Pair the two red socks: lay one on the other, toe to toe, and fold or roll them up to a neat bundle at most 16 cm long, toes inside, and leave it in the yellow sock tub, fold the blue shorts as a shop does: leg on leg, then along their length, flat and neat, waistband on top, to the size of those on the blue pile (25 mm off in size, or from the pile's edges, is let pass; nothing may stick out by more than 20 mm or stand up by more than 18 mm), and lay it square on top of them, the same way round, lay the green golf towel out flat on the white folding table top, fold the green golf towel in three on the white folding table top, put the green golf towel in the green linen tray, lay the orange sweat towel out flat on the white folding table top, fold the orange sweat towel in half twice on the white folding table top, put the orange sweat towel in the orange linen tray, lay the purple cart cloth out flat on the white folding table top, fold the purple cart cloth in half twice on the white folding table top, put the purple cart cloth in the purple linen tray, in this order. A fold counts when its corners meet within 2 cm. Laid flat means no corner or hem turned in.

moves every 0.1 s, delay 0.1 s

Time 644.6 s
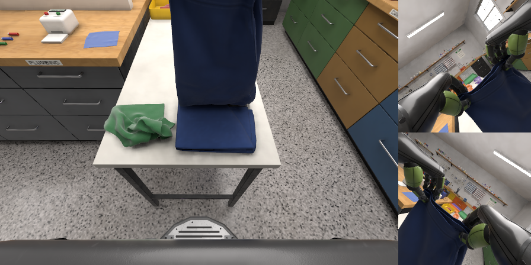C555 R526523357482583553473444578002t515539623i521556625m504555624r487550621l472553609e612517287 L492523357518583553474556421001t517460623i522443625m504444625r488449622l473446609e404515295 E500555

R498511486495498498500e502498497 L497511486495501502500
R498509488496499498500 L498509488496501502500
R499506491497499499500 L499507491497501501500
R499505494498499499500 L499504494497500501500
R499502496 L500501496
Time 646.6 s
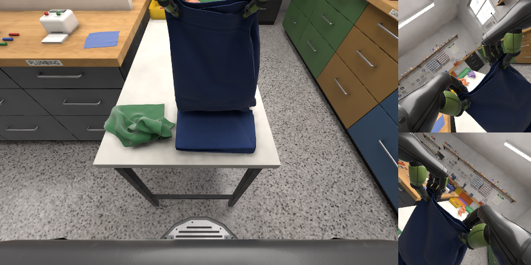C555 R525531349483588544469453583002t515538624i521555625m504555624r487550621l472553609e612517286 L491530349516588544470547417001t517460623i522443625m504444625r488449622l473446609e402516294 E500555

R497498493498499499500 L496498492499501501500
R497498491498499499500 L496498491498501501500e497496495
R497498491498499499500 L496499491
R496498491498499499500 L496499491498500501500
R496498491498500499500 L496498491498501501500
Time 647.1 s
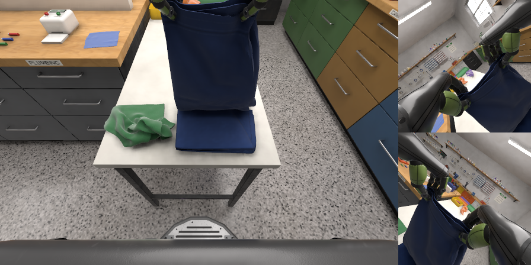C555 R523530346484590541468456584002t515538624i521556625m504555624r487550621l472553609e611516286 L489530346516590541469544416001t517460623i522443625m504444625r488449622l473446609e400515292 E500555

R496498490498500499500 L496498491498501501500
R496498490498499499500 L495499490498501501500
R497498491498499499500 L495498490498501501500
R497499491498499499500 L496499491498501501500
R497499492 L496499492498500501500
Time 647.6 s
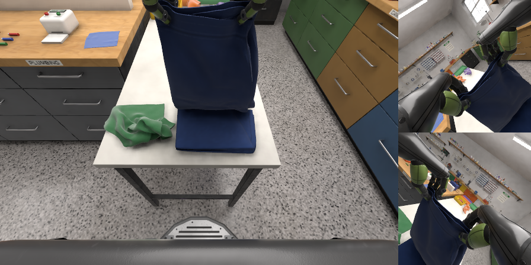C555 R521530341486592537466460585002t515539624i521556625m504555624r487550621l472553609e610514286 L487530341515591538466540415001t517460623i522443625m504444625r488449622l473446609e398515290 E500555

R497498493498500500500 L496499494498500500500
R498498495 L497498495
R499498497 L498499496
R500499497500499499500 L499499497500500501500
hold
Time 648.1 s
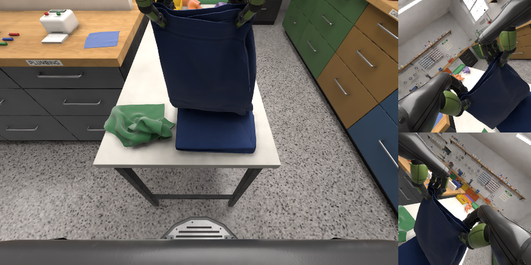C555 R520530339486593534466463586002t515539624i521556625m504555624r487550621l472553609e609512287 L486531338515592535466538414001t517460623i522443625m504444625r488449622l473446609e396515289 E500555

R501498499500500500500
R501498499 L500498499
hold
R500497498 L500497499
R500491498e500491498 L500492499e500492498
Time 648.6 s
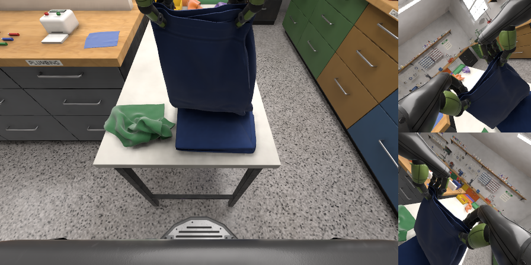C555 R520530338486593534465463586002t515539624i521556625m504555624r487550621l472553609e609512287 L486530338514593535466538414001t517460623i522443625m504444625r488449622l473446609e397515289 E500555

R500483499e501483498 L499483498e499484498
R501477499e500479499 L499476498e500479499
R501474499e500478500 L500474499e501479500
R501475499e500479500 L500476499e501479500
R500478499e500480500 L500479499e500480500
